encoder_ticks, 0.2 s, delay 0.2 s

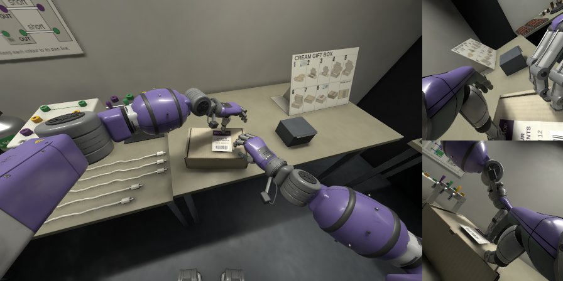R joints 29 53 -39 125 158 23 -114, 468 -104 101, 58 33 -74, 64 37 67, 21, tips 15 30 124, 21 66 125, 4 66 126, -13 67 121. L joints 95 19 -84 76 77 -32 -7, 587 -98 108, 13 -24 -96, -47 84 -27, 88, tips 8 4 124, 21 -98 126, 4 -98 125, -13 -99 122. Torso joints 441. Base. Head 0 50. Camera 158 0 520, 64 0 -76, 0 -100 0
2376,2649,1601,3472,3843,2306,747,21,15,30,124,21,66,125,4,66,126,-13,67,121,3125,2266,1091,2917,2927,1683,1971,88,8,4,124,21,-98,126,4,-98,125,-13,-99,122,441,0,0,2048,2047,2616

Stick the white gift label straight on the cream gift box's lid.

2377,2644,1600,3465,3841,2306,746,29,15,22,126,21,67,125,4,66,126,-13,67,121,3059,2303,1118,3095,2540,1607,2377,82,15,-1,126,21,-97,126,4,-98,125,-13,-99,122,440,0,0,2048,2049,2615
